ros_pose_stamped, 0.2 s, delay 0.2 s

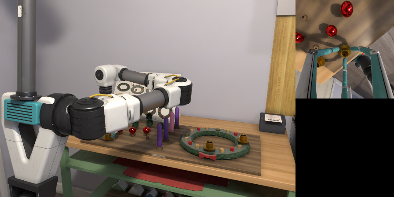R 444 -27 893, 0 0 -100, -96 -28 0, 43, tips 0 -28 199, 24 14 199, -24 14 199. Base. Camera -540 -656 1371, 89 38 -25, 39 -92 -1
pose: {position: {x: 0.4441, y: -0.0267, z: 0.8928}, orientation: {x: 0.799, y: -0.601, z: -0.002, w: 0.001}}
gripper: {position: 0.0431}
thumb: {thumb_x: 0.0000, thumb_y: -0.0279, thumb_z: 0.1991}
index: {index_x: 0.0243, index_y: 0.0137, index_z: 0.1993}
middle: {middle_x: -0.0243, middle_y: 0.0140, middle_z: 0.1994}
base: {forward: 0.0000, left: 0.0000, turn_left: 0.000}

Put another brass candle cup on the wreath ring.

pose: {position: {x: 0.4442, y: -0.0269, z: 0.8927}, orientation: {x: 0.799, y: -0.602, z: -0.002, w: 0.001}}
gripper: {position: 0.0262}
thumb: {thumb_x: 0.0000, thumb_y: -0.0204, thumb_z: 0.1991}
index: {index_x: 0.0173, index_y: 0.0102, index_z: 0.1993}
middle: {middle_x: -0.0173, middle_y: 0.0100, middle_z: 0.1994}
